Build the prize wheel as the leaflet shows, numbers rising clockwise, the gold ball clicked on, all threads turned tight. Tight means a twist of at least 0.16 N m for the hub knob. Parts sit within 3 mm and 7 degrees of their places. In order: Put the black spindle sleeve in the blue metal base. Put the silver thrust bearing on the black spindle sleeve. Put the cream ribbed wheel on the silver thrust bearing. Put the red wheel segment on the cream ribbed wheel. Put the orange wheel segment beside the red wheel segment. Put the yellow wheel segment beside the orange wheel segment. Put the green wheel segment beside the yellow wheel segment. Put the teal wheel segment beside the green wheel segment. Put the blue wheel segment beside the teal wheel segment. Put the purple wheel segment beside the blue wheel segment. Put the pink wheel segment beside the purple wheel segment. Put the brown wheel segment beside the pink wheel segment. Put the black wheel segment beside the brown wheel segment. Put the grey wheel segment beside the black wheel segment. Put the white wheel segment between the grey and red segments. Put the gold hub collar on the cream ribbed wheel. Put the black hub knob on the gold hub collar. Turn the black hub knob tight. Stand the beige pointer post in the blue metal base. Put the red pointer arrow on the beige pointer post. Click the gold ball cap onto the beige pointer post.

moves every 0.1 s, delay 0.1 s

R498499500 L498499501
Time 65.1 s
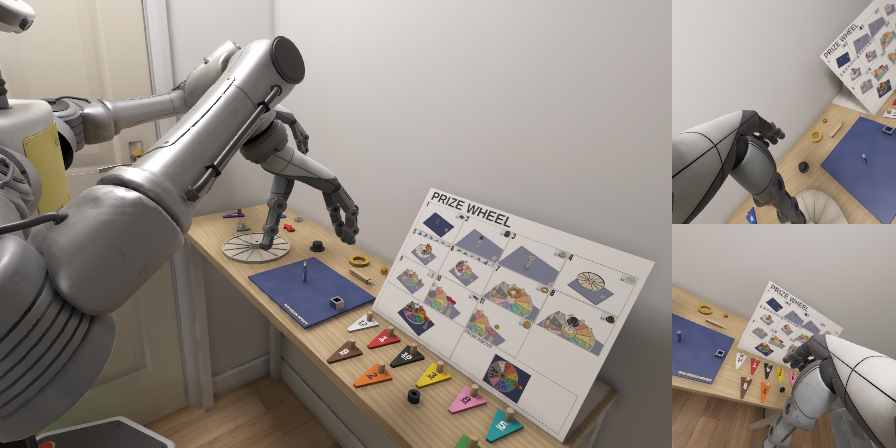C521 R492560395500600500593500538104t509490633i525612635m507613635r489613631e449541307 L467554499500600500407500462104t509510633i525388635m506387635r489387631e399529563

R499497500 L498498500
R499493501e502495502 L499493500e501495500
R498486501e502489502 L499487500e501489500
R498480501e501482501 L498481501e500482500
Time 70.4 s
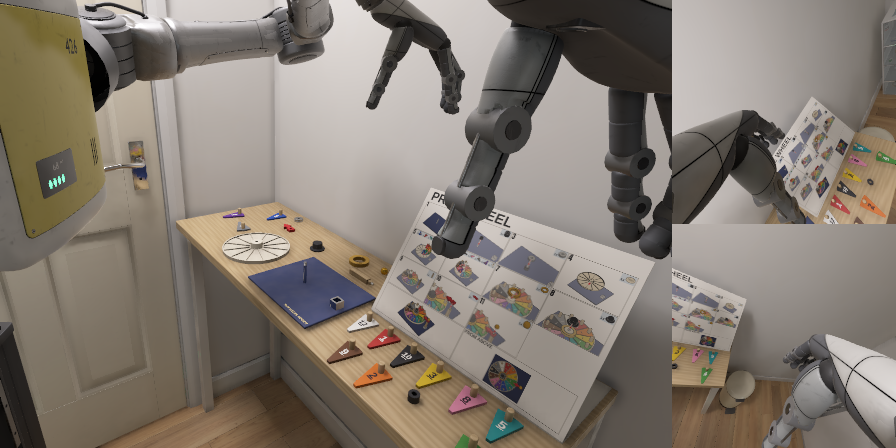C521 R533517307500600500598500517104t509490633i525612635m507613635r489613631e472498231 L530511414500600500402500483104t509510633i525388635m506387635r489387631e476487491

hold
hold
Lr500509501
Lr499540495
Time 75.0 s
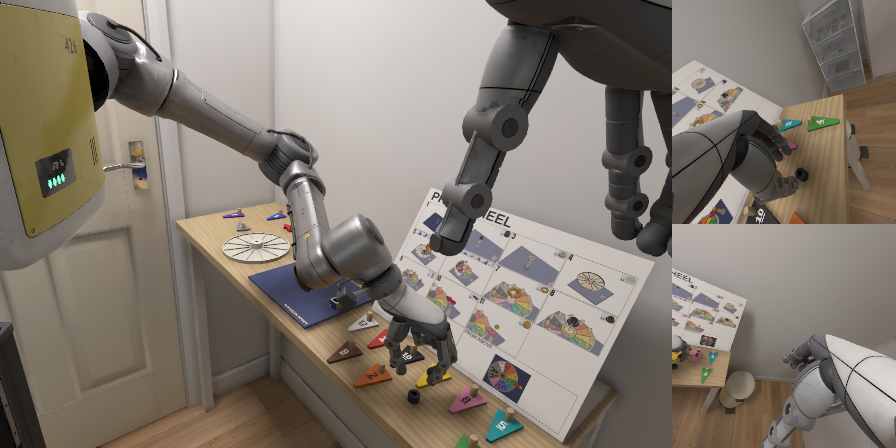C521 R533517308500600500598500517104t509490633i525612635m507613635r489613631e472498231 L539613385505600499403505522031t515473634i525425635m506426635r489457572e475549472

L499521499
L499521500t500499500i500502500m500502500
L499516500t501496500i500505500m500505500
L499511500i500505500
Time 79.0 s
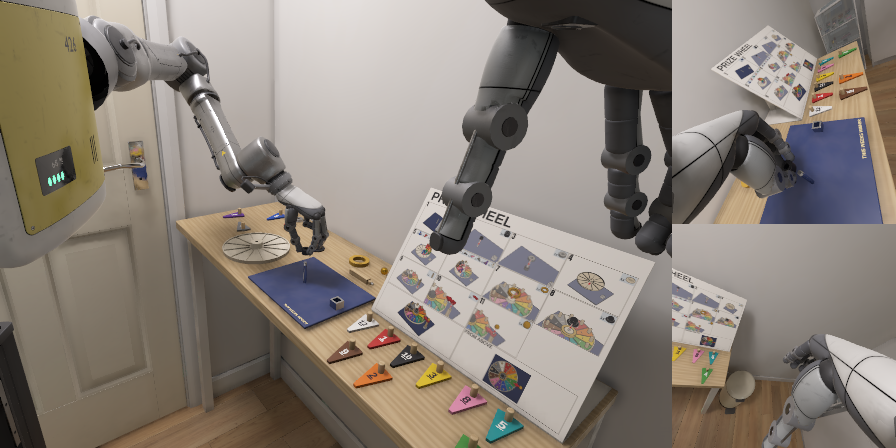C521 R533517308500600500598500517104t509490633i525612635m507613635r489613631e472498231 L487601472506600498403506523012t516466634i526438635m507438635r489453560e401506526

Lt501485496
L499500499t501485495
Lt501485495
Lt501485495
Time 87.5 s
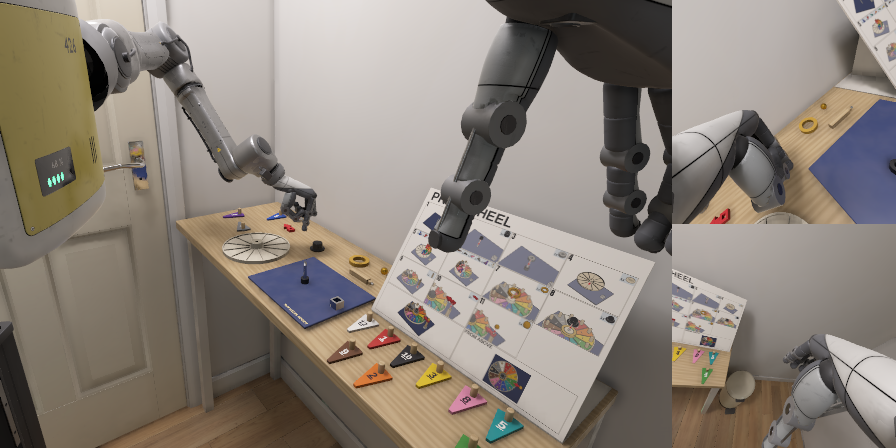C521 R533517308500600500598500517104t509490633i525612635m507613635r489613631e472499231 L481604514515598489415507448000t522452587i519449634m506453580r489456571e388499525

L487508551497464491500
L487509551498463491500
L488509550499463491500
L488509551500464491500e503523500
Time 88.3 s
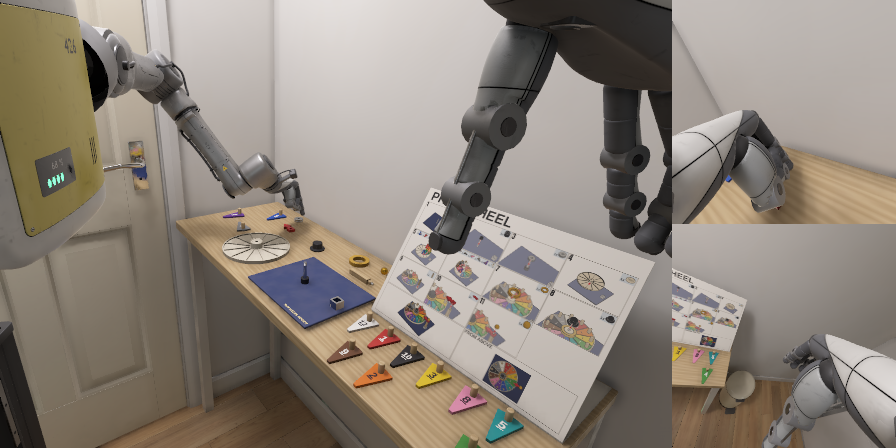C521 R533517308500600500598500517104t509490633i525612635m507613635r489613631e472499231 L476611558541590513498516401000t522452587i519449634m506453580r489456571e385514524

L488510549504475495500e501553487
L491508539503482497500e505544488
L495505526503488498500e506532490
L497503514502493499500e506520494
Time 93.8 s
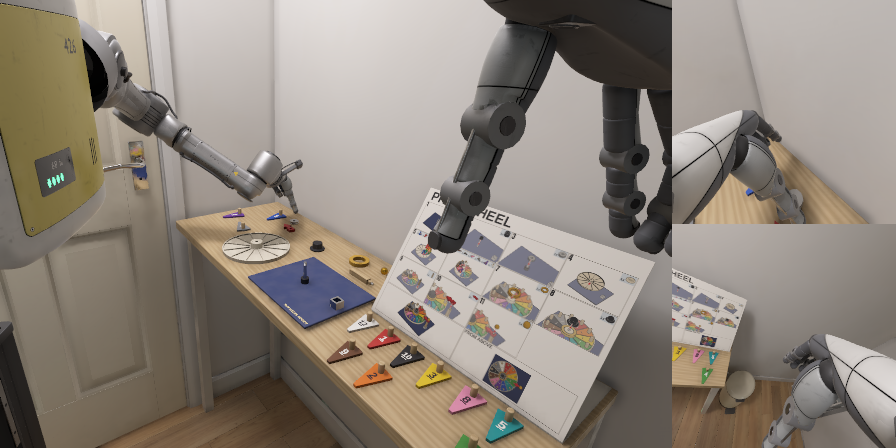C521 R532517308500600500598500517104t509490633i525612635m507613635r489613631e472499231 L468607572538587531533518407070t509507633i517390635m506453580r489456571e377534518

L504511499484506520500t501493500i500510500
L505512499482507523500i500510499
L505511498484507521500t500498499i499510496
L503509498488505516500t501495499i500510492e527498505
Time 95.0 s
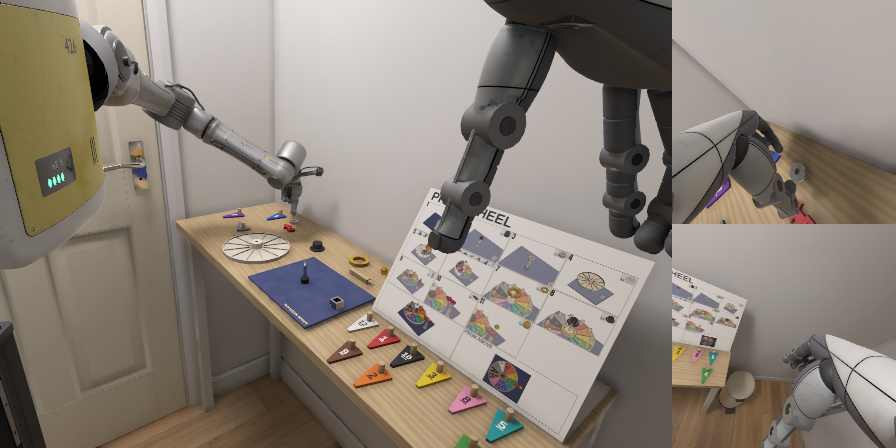C521 R532517308500600500598500517104t509490633i525612635m507613635r489613631e472499231 L469615571500600500516500401027t514481625i517421623m506453579r489456571e393530522

Lt501498497m500500501r500500501
Lt501496498
Lt500499500i501503499r500500499
Li500501500
L499503499t500499500i500502500
L499511499i499499501
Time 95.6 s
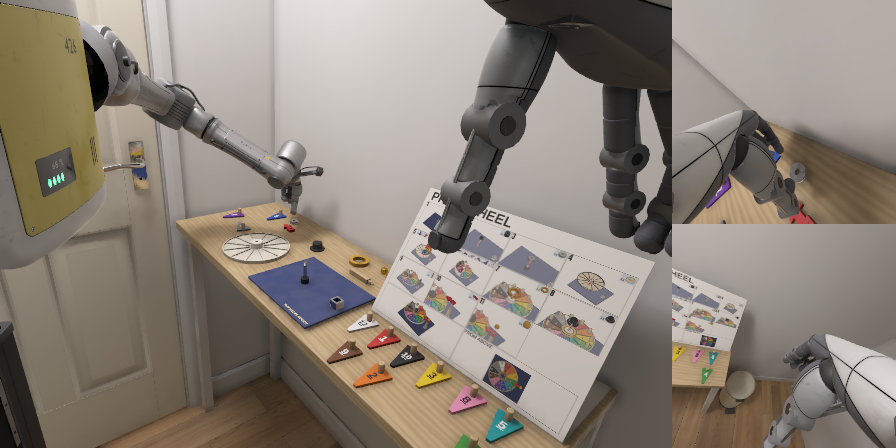C521 R532517308500600500598500517104t509490633i525612635m507613635r489613631e472499231 L469615571500600500516500401025t515479623i517422623m506453580r489457571e393530522

L499518499i500499500
L500522499
L500519499500500500500t501497500i501504500
L499513499t501495500
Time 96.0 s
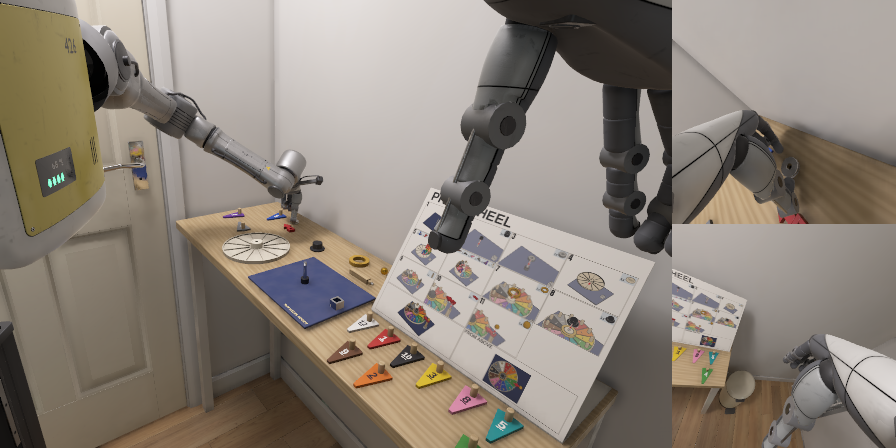C521 R532517308500600500598500517104t509490633i525612635m507613635r489613631e472499231 L469623571500600500516500401024t515478622i517422623m506453580r489457571e394535520

L499507499i501505500
Lt501495500i500505500
Lt501496500
Lt501496500i500504500
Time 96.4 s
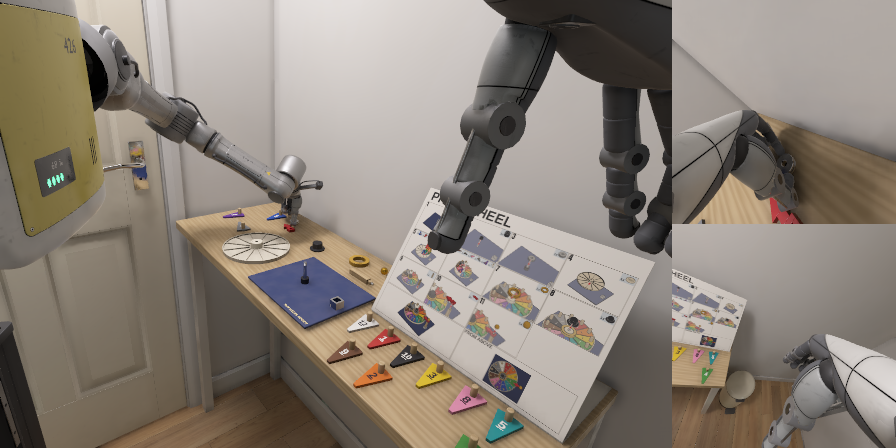C521 R532517308500600500598500517104t509490633i525612635m507613635r489613631e472499231 L469626571500600501516501401015t516471622i518427623m506453580r489457571e395538519

Lt500499500i500501500
Lt500497499i501504499m500500498r500500499
Lt500495498i501506498m500500496r500500497
L499501499t500495499r500500497
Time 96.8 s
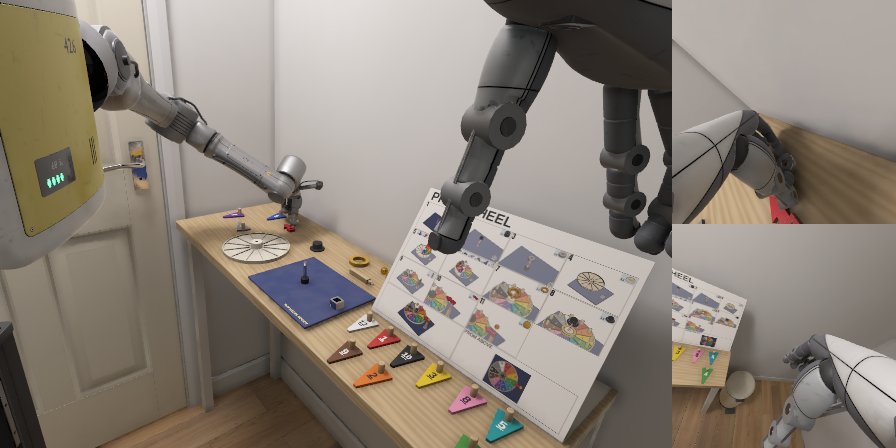C521 R532517308500600500598500517104t509490633i525612635m507613635r489613631e472499231 L469626571500600501516501401014t516471622i518428623m507453579r489457570e395538519

Lt500495499m500500497r500500497
Lt500495499m500500497r500500497
L499499499t500495499m500500497r500500497
L499498499t500495499m500500497r500500497
L499497499t500495499m500500497r500499497
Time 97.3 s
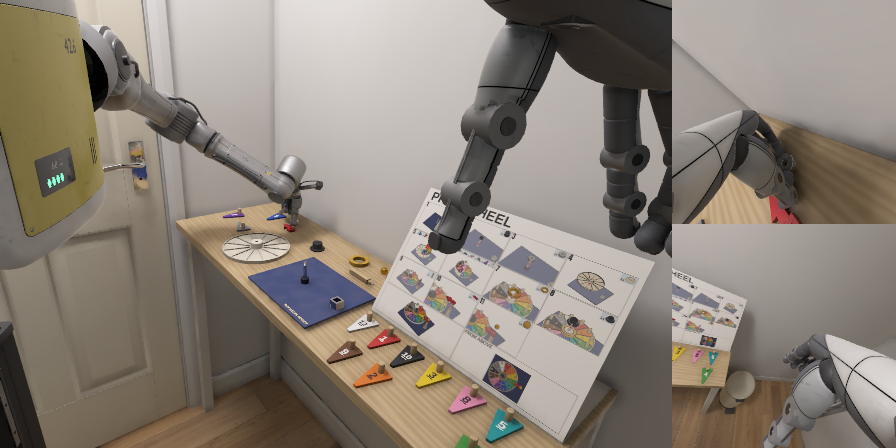C521 R532517308500600500598500517104t509490633i525612635m507613635r489613631e472499231 L469626571500600500516500401013t516470622i518429622m507453574r489457566e395538519

L499495499
L499492499t500495499m500500497r500499497
L499493499
L499496499
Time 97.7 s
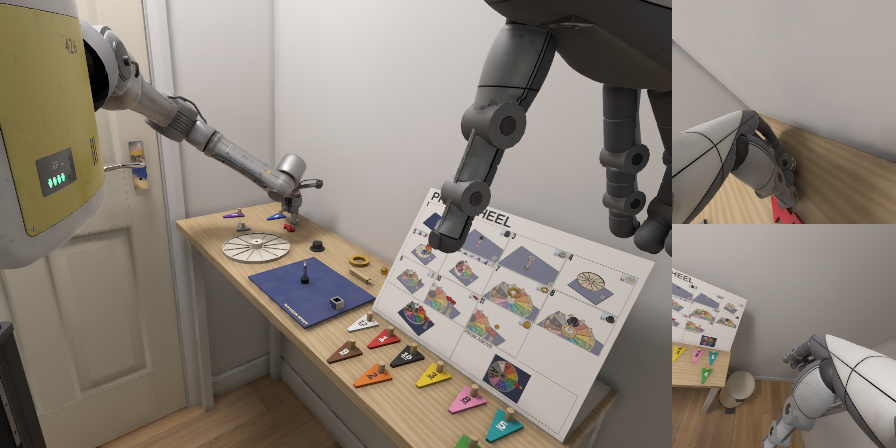C521 R532517308500600500598500517104t509490633i525612635m507613635r489613631e472499231 L469624571500600500516500401013t516470622i518429623m507453571r489456562e395537520

Lt500495499m500499498r500498499
hold
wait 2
L499494499
L500488499
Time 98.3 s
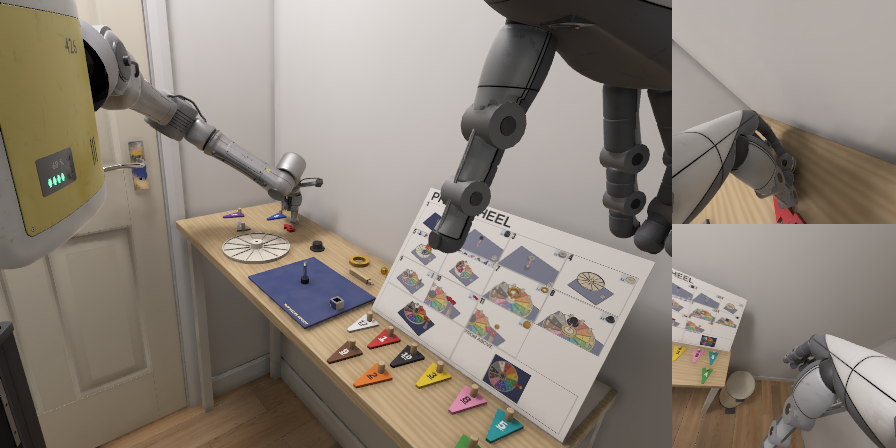C521 R532517308500600500598500517104t509490633i525612635m507613635r489613631e472499231 L469624571500600500516500401014t516470622i518429623m507452568r489453560e395536520

L500477499500503500500
L500465497500506500500e492471508
L502451488500512500500e486454510
L504444476500518500500
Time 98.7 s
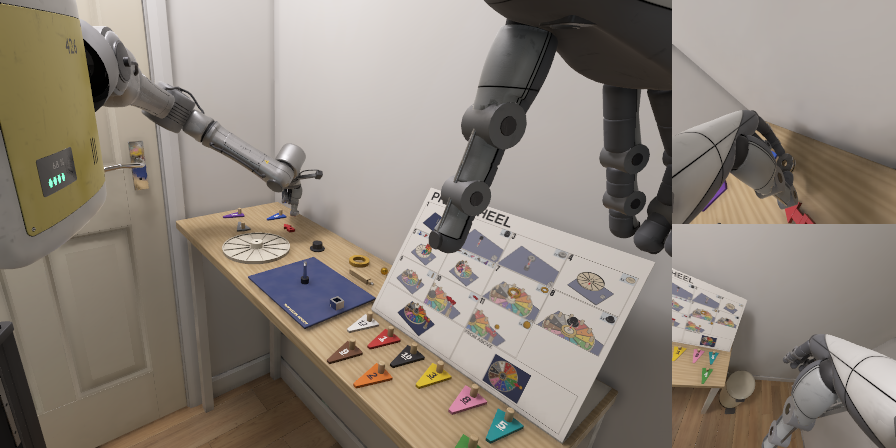C521 R533517308500600500598500517104t509490633i525612635m507613635r489613631e472499231 L469615570500600500512500401014t516470622i518429623m507452568r489453560e392529522

L508453458500524500500
L512469443499527500500
L514486435499529500500
L515495432499531500500
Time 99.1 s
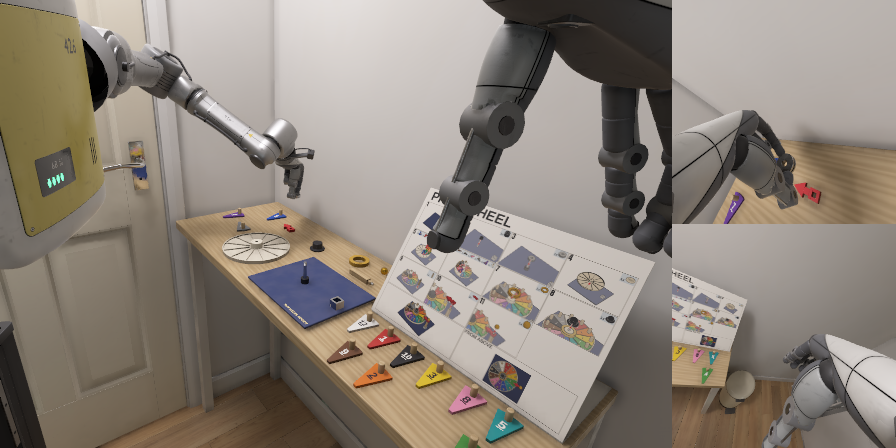C521 R532517308500600500598500517104t509490633i525612635m507613635r489613631e472499231 L472597555500600501481501402014t516470622i518429623m507452568r489453560e385509525

L515500431498533500500e497495500
L515500430498534500500e500499500
L515500430499533500500e501506500
L515499430499533500500e503513500
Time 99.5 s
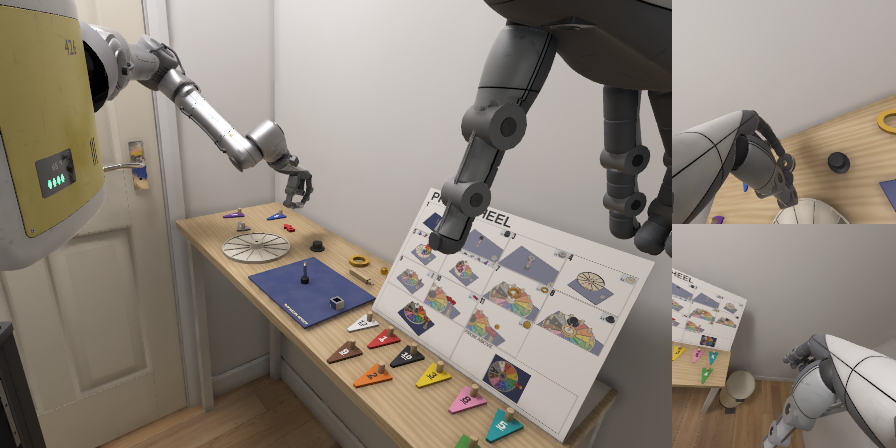C521 R533517308500600500598500517104t509490633i525612635m507613635r489613631e472499231 L477596527500600501440500420014t516470622i518429623m507452568r489453560e383506524

L515500430499532500500e508519500
L515500430498530500500e512523500
L516500430498528500500e514529500
L515501432499525500500e519536498
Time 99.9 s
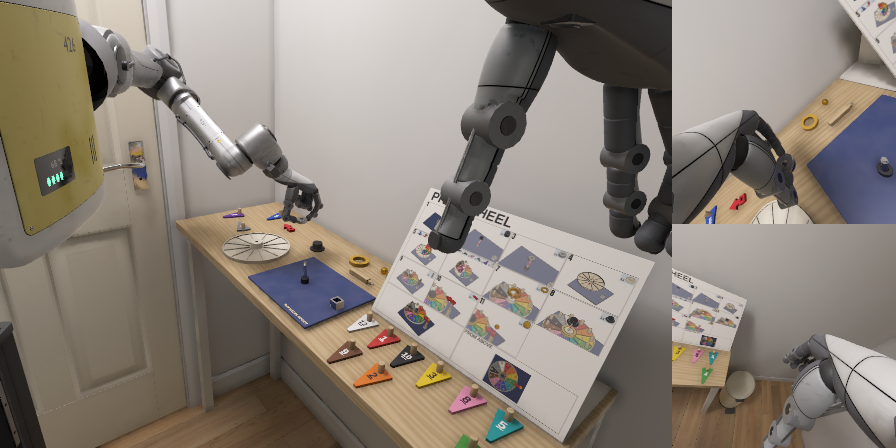C521 R532517308500600500598500517104t509490633i525612635m507613635r489613631e472499231 L482596494499600501409499459014t516470622i518429623m507452568r489453560e387516524

L513505441499519499500e521537496
L511509453499514499500
L506512472499508500500
L502511488
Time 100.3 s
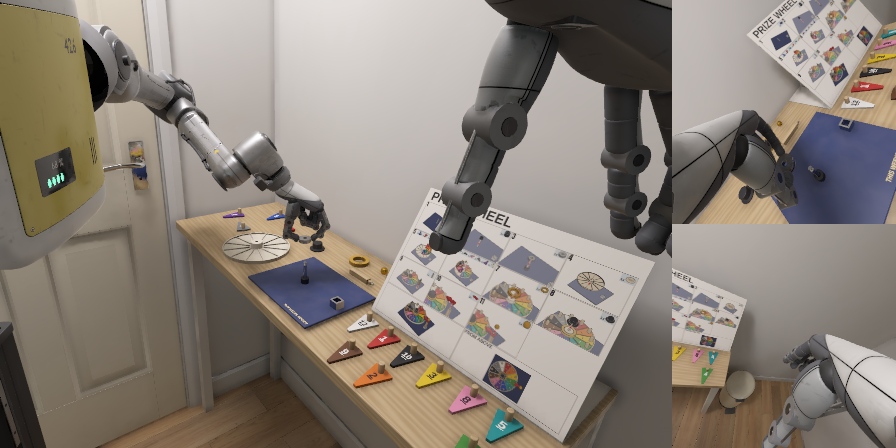C521 R533517308500600500598500517104t509490633i525612635m507613635r489613631e472499231 L486599474500600501402500481014t516470622i518429623m507452568r489453560e393528522

L499508497
L498505500t500495499i501505499m500499500
L499502500t500495499
Lt500495499
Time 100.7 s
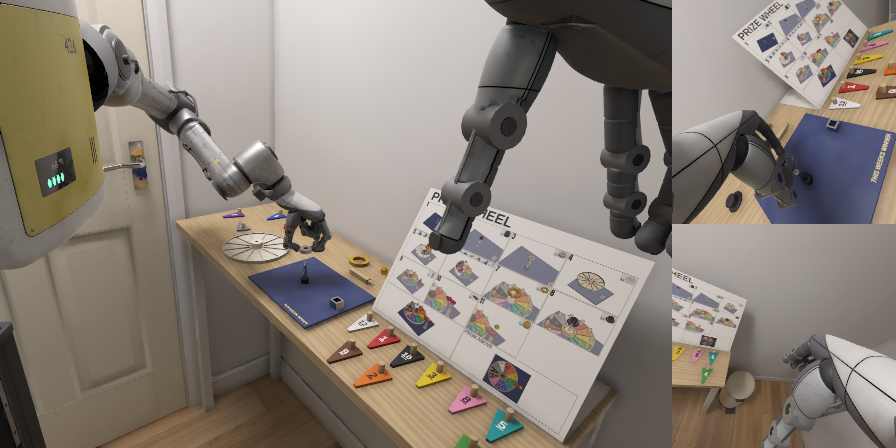C521 R532517308500600500598500517104t509490633i525612635m507613635r489613631e472499231 L487603471499600500401499484014t516470622i518429623m507451568r489453560e394532521

Lt500495499
Lt500495499
Lt500495499
Lt500495499
Lt500495499
Lt500495499
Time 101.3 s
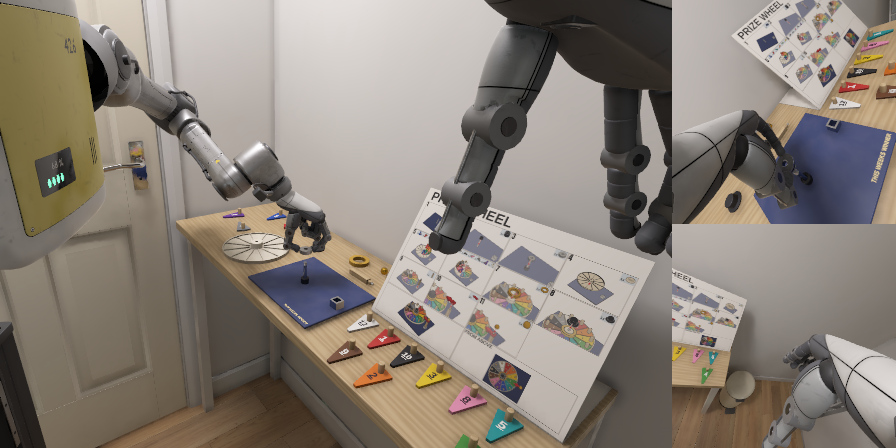C521 R532517308500600500598500517104t509490633i525612635m507613635r489613631e472499231 L487603471499600500401499483014t516470622i518429623m507451568r489453560e394533521

Lt500495499
Lt500495499
Lt500495498
L499500501t500495498
Lt500495499
Lt500495499
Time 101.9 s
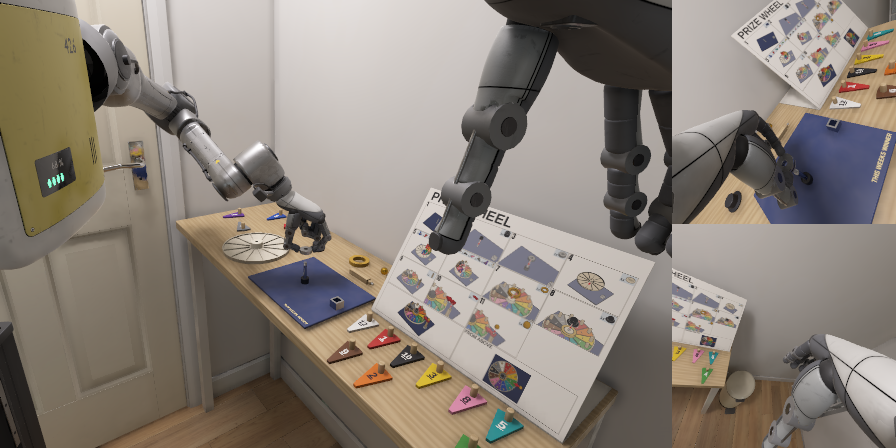C521 R533517308500600500598500517104t509490633i525612635m507613635r489613631e472499231 L487603471499600500401499483014t516470622i518429623m507451568r489453560e394532521

hold
hold
L497507499500501499500
L497515500501501499500
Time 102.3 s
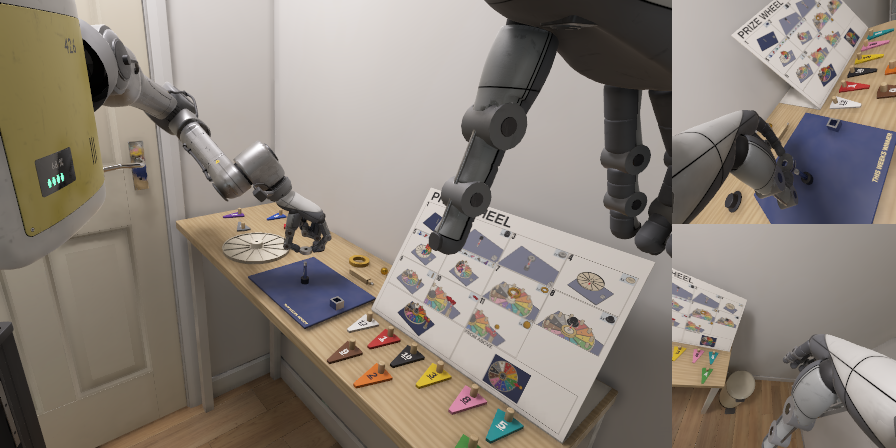C521 R533517308500600500598500517104t509490633i525612635m507613635r489613631e472499231 L487603471500600500401500484014t516470622i518429623m507451568r489453560e394532521

L497515500501500499500
L499509500
L500506500
L501505502
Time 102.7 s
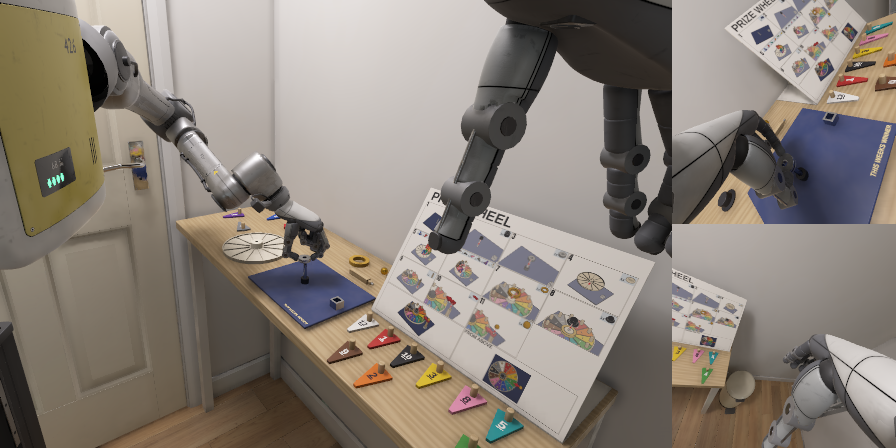C521 R532517308500600500598500517104t509490633i525612635m507613635r489613631e472499231 L486609471501600501401501484014t516470622i518429623m507451568r489453560e392537520

L500504501
L499503500
hold
hold
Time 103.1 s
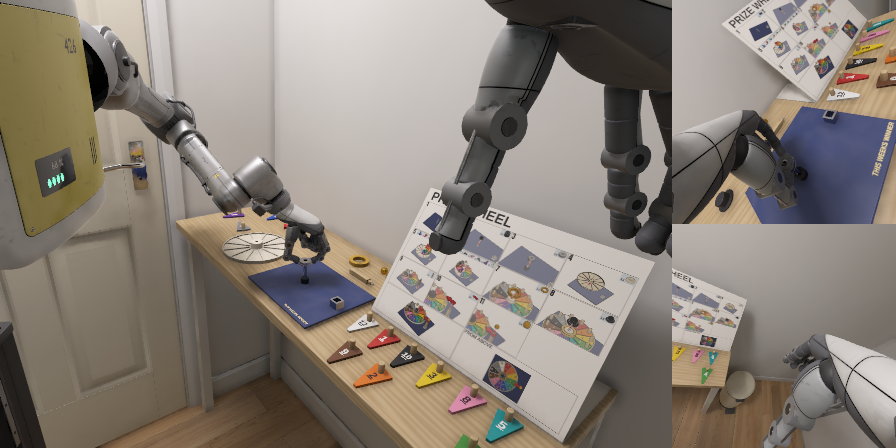C521 R533517308500600500598500517104t509490633i525612635m507613635r489613631e472499231 L487610471501600501401501484014t516470622i518429623m507451568r489453560e392538519

hold
hold
hold
L499501499
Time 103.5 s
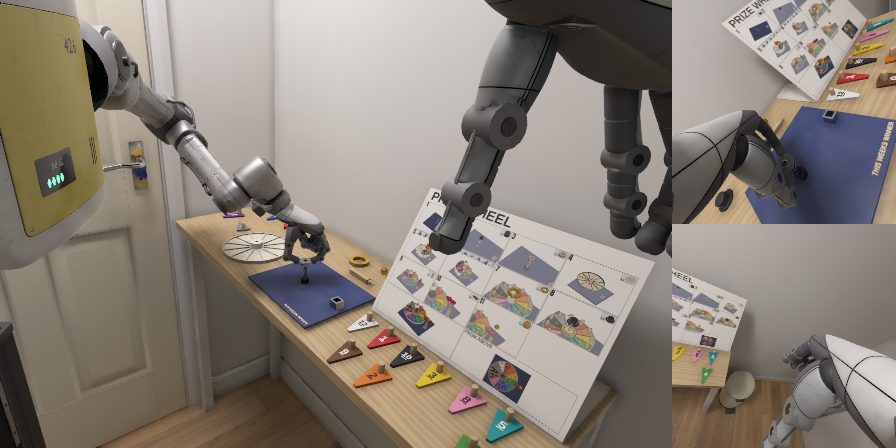C521 R533517308500600500598500517104t509490633i525612635m507613635r489613631e472499231 L487610471501600501401501484014t516470622i518429623m507451568r489453560e392538519

L499503499t500496499i500504499
L499503500t500499500i500501500
Lt500501500i500499500
hold
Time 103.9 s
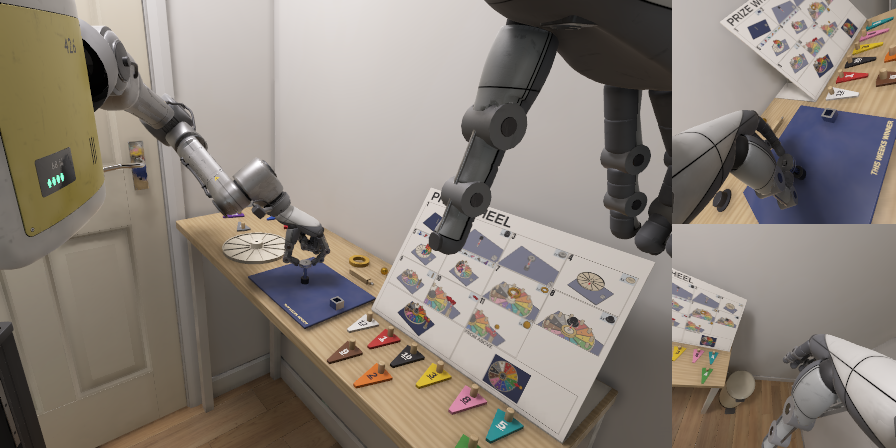C521 R532517308500600500598500517104t509490633i525612635m507613635r489613631e472499231 L487612471501600501401501484016t516471622i518428624m507451568r489453560e392539519

L499498500t500501500i500499500
L499495500t500501500i500499500
L499491500t500503500i500497500
L499485500t499506500i499494500m500501504r500501503
L499481500499500500500t499507500i499493500m500502507r500501506
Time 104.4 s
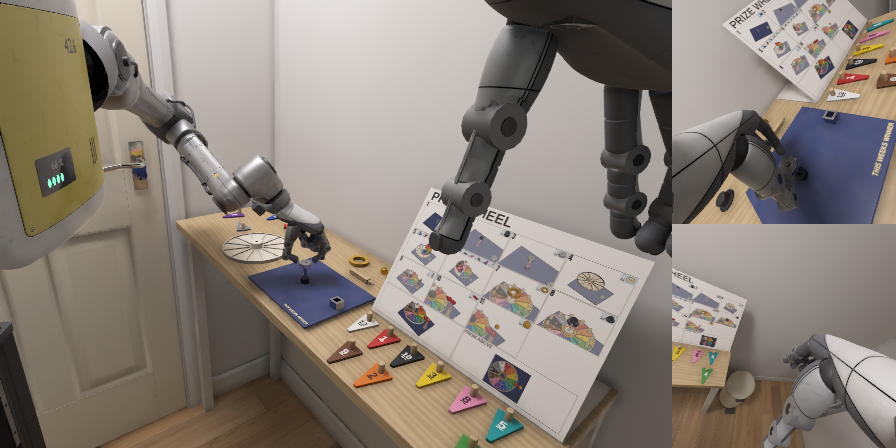C521 R533517308500600500598500517104t509490633i525612635m507613635r489613631e472499231 L487609471501600501401501484019t516473622i518425624m507451568r489453560e392538519

L499482500m500502508r500501506
L499486499m500501507r500501506
L499492500m500500505r500502505
Lm500500504
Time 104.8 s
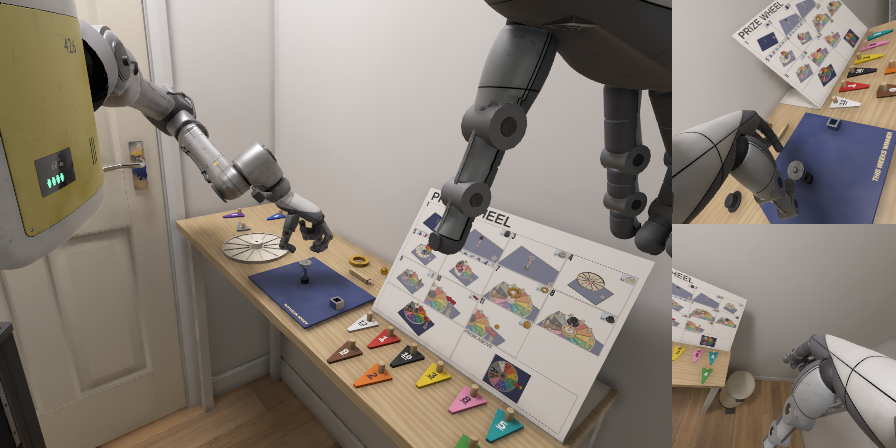C521 R532517308500600500598500517104t509490633i525612635m507613635r489613631e472499231 L487603471501600500401501484027t515479622i517419624m507453577r489455568e393533521

Lr500501502
Lr500500501
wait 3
Lt500501501i500499502m500500501
Lt499505506i501492507m499499512
Lt496516511i503480511m499487534
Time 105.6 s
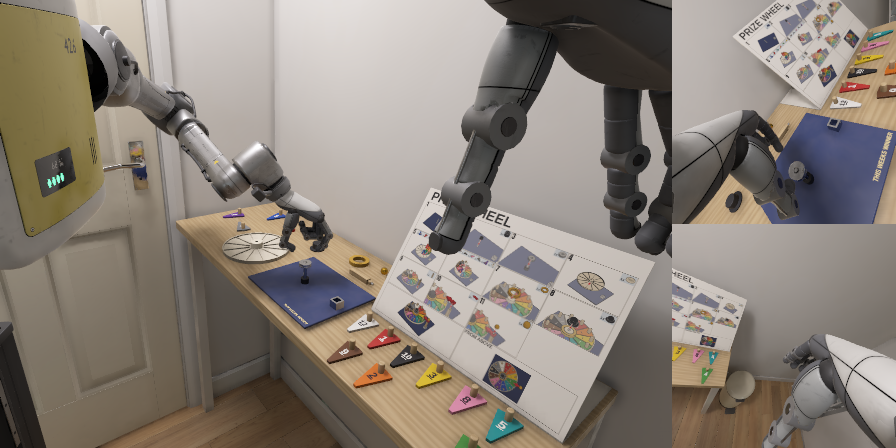C521 R533517308500600500598500517104t509490633i525612635m507613635r489613631e472499231 L487603471500600500401500484030t514481624i517416627m506454583r489456571e393533521

Lt495525510i506474509m499456550
Lt496523505i507482505m501442540
Li503491500m501451519
Lt499506499i503497499m501472503
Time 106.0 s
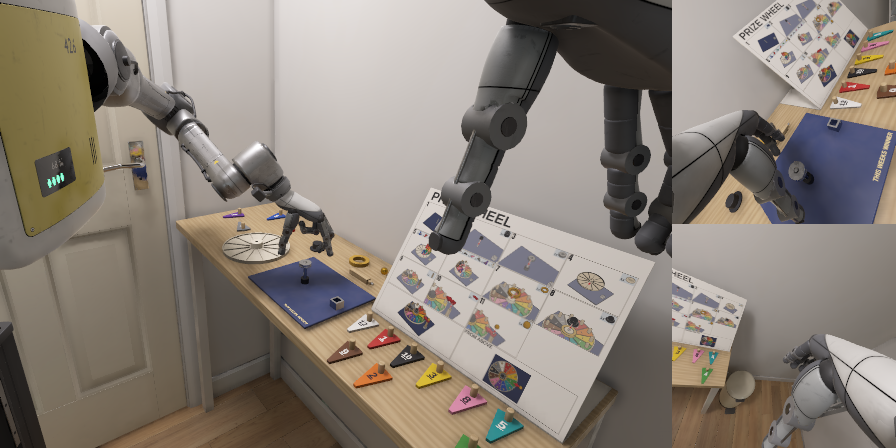C521 R533517308500600500598500517104t509490633i525612635m507613635r489613631e472499231 L487603471500600500401500484097t509507634i524391636m506399636r489456571e393533521

Li502497499
hold
Lt501497501i501503501m500505500
Lt501493501i500507501m500510500
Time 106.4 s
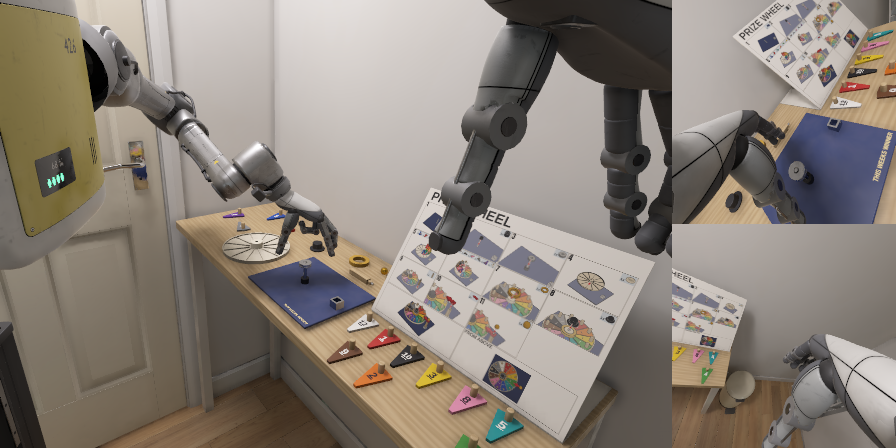C521 R533517308500600500598500517104t509490633i525612635m507613635r489613631e472499231 L487603471500600500401500484104t509509633i526388635m506388635r489456571e393533521

Lt502490500i500510500m500512500
Lt502490500i500510500m500511500
Lt501492500i500509500m500510500
Lt501491500i500509500m500511500
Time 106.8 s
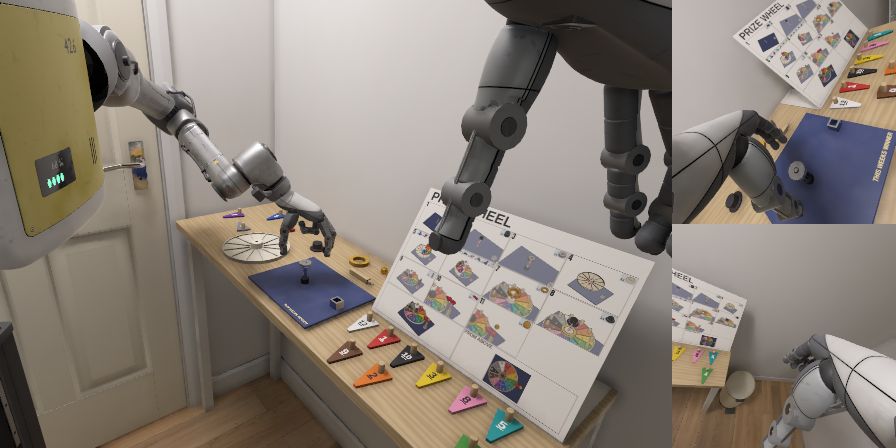C521 R533517308500600500598500517104t509490633i525612635m507613635r489613631e472499231 L487603471500600500401500484078t511497634i526401636m506404635r489456571e393533521

Lt502490500i500510500m500511500
Lt502491500i500510500m500511500
Lt502491500i500510500m500511500
Lt502490500i500510500m500511500
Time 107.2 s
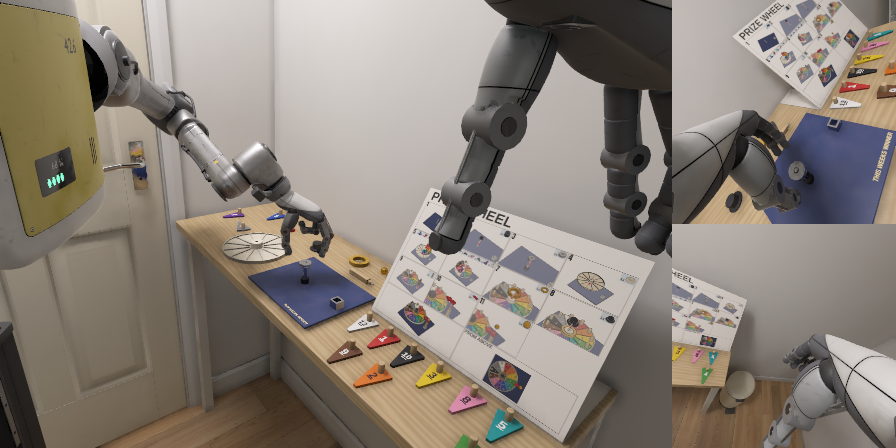C521 R533517308500600500598500517104t509490633i525612635m507613635r489613631e472499231 L487603471500600500401500484056t512487634i526413636m506416635r489456571e393533521

Lt502490500i500511500m500511500
Lt502490500i500511500m500511500
Lt502490500i500511500m500511500
Lt502490500i500511499m500506499
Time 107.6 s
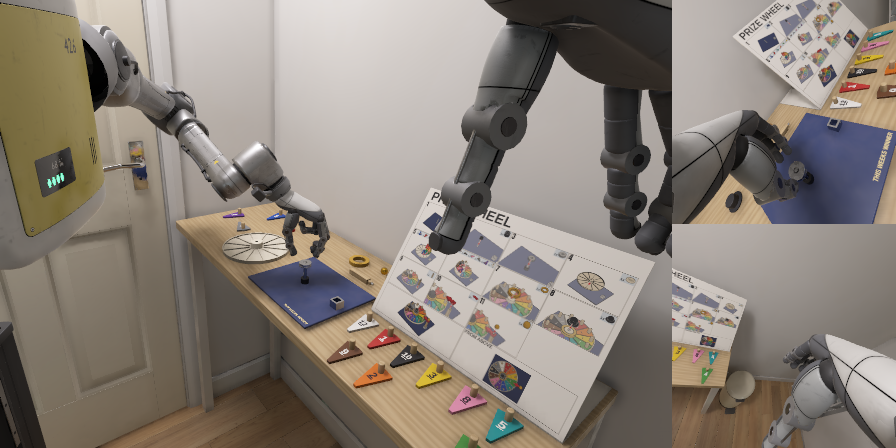C521 R533517308500600500598500517104t509490633i525612635m507613635r489613631e472499231 L487603471500600500401500484027t515473634i526428636m506432636r489456571e393533521

Lt502490500i500507499m500506499
Lt501491500i500506500
Lt500499500i500502500
Lt500495498i499505499m500504499r500500498
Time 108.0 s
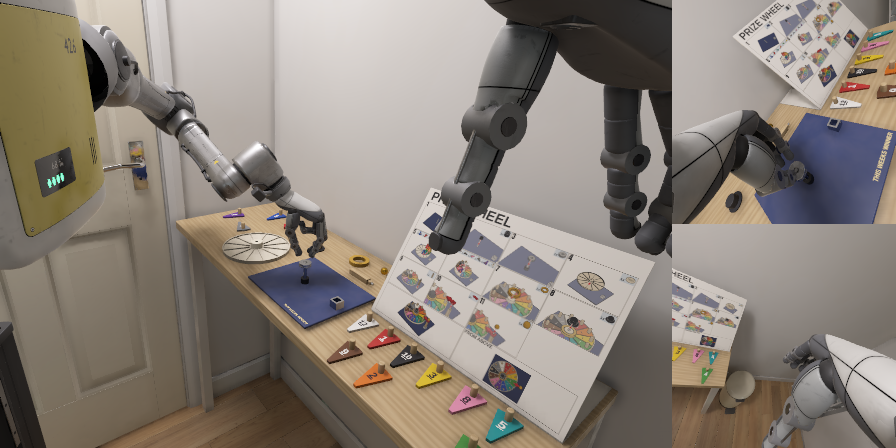C521 R533517308500600500598500517104t509490633i525612635m507613635r489613631e472499231 L487603471500600500401500484010t516463634i526436636m506437635r489456571e393533521

Lt500499500i500502500m500500501r500500501
Lt500497500i500501500m500499500r500500501
Lt500495499i500502499m500500499r500500499
Lt500500501i500499500m500499500r499500500
Lt500499500i500501500m500501500r499500500
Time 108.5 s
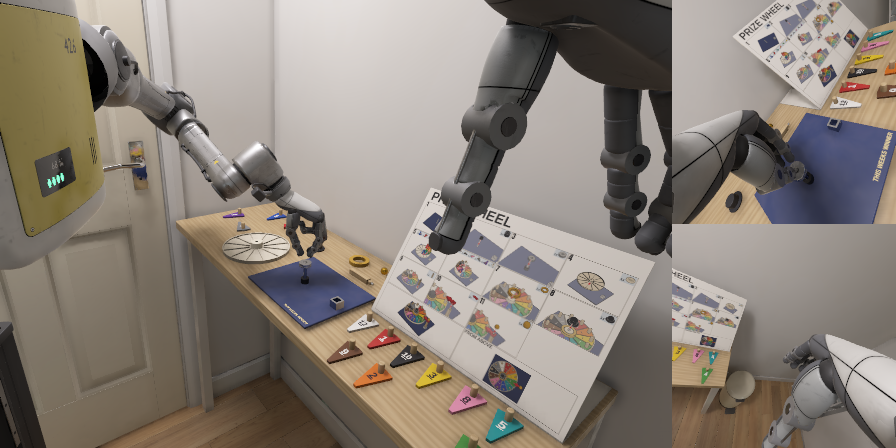C521 R533517308500600500598500517104t509490633i525612635m507613635r489613631e472499231 L487603471500600500401500484004t517459633i525440634m506439634r489456570e393533521

L499500500t500496499i500502500m500502500r500500499
Lt500501500i500499500m500500501r501500501
L499501499
Lr500500501
hold
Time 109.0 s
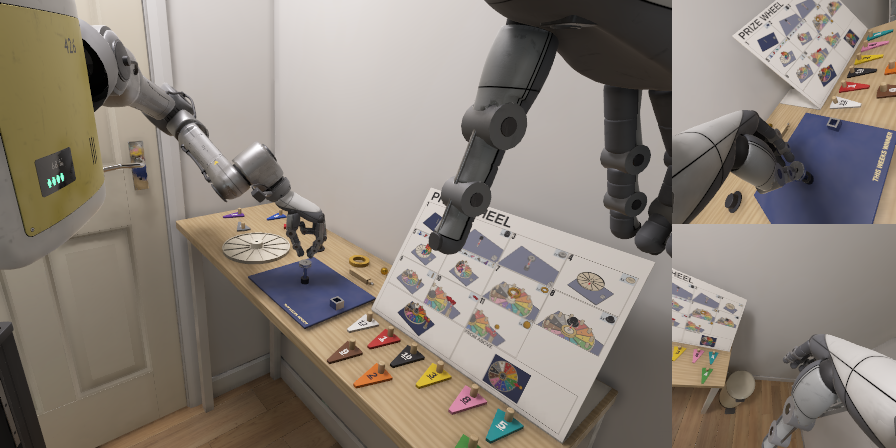C521 R532517308500600500598500517104t509490633i525612635m507613635r489613631e472499231 L487603471500600500401500484006t517460634i525438635m506438635r490457572e393533521

L499500500
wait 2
L499500500
hold
L499500499
L499500499
L499500500
